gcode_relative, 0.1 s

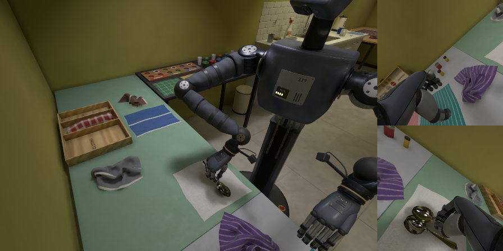R 436 -90 56, 1 3 -100, 91 -41 0, 0, tips 16 40 124, 21 53 125, 4 52 123, -10 40 109, -21 40 59. L 482 251 188, 17 0 -99, -95 27 -16, 60, tips 15 -10 124, 21 -84 126, 4 -84 125, -12 -84 121, -27 -87 109. Base. Camera 890 148 732, -59 -53 -61, -68 74 2

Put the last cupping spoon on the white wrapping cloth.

T1 G91 G1 X-4.6 Y2.4 Z-2.0
T2 G91 G1 X0.0 Y0.0 Z0.0 A0.0 B0.0 C0.0 S60.0
